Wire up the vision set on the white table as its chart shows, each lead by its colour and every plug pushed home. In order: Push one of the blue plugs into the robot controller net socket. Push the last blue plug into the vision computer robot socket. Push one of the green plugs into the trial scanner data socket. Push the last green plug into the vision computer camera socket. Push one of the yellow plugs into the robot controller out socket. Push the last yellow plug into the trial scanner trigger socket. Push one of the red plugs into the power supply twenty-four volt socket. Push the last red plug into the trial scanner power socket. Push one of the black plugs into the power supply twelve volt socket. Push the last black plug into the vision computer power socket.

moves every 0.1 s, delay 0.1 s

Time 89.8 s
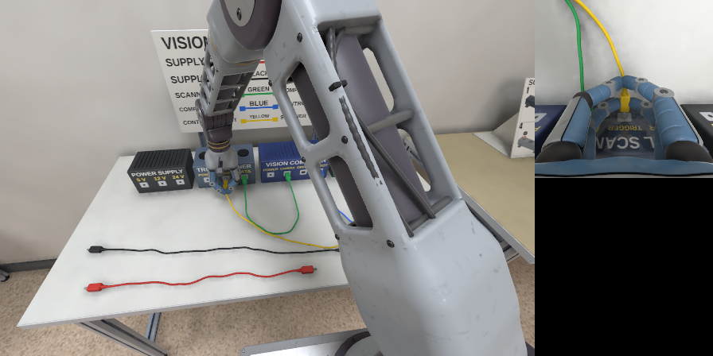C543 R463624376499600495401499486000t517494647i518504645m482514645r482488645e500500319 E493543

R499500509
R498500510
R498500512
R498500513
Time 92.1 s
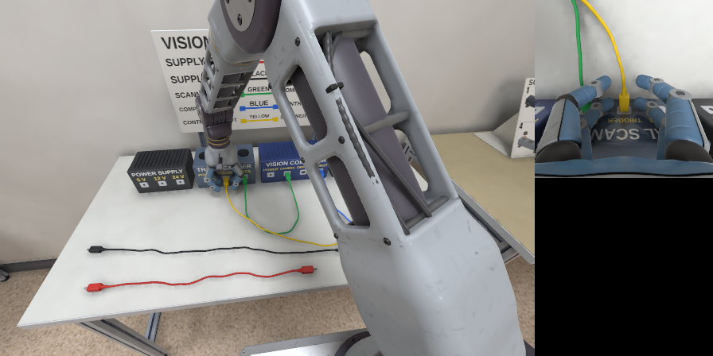C543 R462621378499600495401499486033t518476646i518525646m482524646r482476646e501498318 E493543

R481477473500495500500
R472482463501487500500
R464488458501478500500
R460494456500472500500
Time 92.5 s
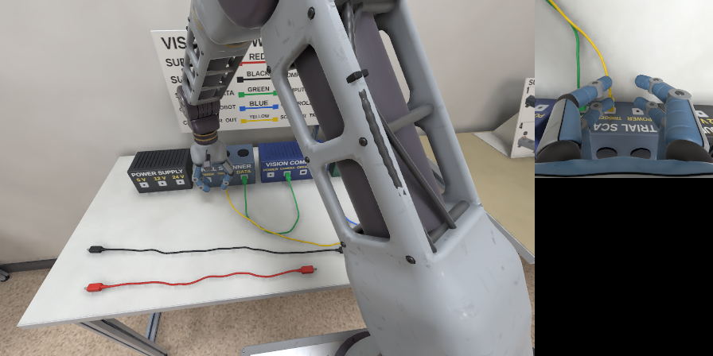C543 R453613365500600496404499472031t518477646i518523646m482523646r482477646e497492307 E493543

R459497456500470500500
R459499455501469501500
R459499455501468501500
R460502455500468501500
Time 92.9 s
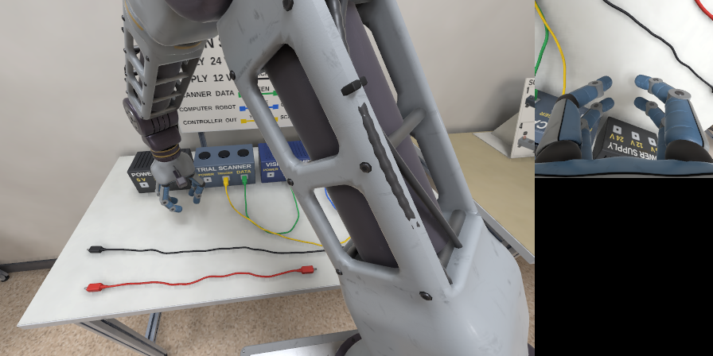C543 R438611349501600497422499438031t518477646i518523646m482523646r482477646e491491299 E493543

R460504455500469501500
R461506454501469501500
R461508454500469501500
R462510455500469501500
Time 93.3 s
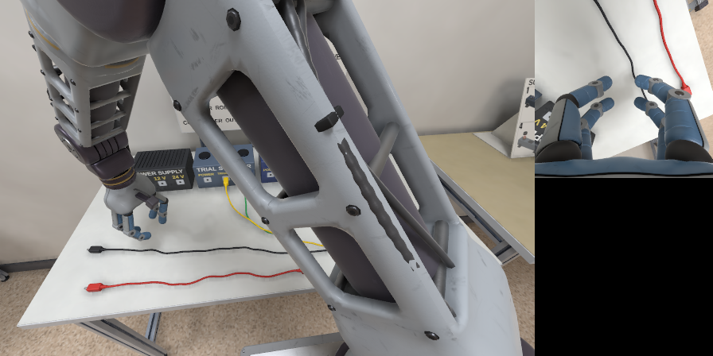C543 R418613327501600500464500407031t518477646i518523646m482523646r482477646e480493288 E493543

R464509457500470502500
R468507460500476502500
R472507467500484501500
R478505474500491501500
